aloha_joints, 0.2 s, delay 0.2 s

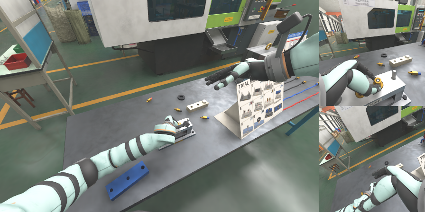R joints 67 74 -31 123 -102 72 -100, 428 -102 417, -18 86 -48, 92 -3 -40, 81, tips 13 -10 103, 18 89 104, 3 89 105. L joints 42 15 -49 96 20 -86 136, 533 -36 97, 35 -56 -75, -86 -51 -2, 8, tips 13 -24 105, 13 -51 106, 5 -38 54. Torso joints 280. Base. Camera 124 8 612, 72 8 -69, 10 -99 -1
[0.727, 0.258, -0.858, 1.679, 0.346, -1.505, 2.367, 0.10, 0.013, -0.024, 0.105, 0.013, -0.051, 0.106, 0.005, -0.038, 0.054, 1.167, 1.289, -0.540, 2.140, -1.777, 1.253, -1.748, 1.00, 0.013, -0.010, 0.103, 0.018, 0.089, 0.104, 0.003, 0.089, 0.105, 0.280, 0.000, 0.000, 0.000]

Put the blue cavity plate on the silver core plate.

[0.727, 0.258, -0.858, 1.679, 0.346, -1.504, 2.367, 0.29, 0.012, -0.014, 0.105, 0.013, -0.062, 0.105, 0.005, -0.038, 0.058, 1.167, 1.290, -0.540, 2.140, -1.777, 1.253, -1.748, 1.00, 0.013, -0.010, 0.103, 0.018, 0.089, 0.104, 0.003, 0.089, 0.105, 0.280, 0.000, 0.000, 0.000]
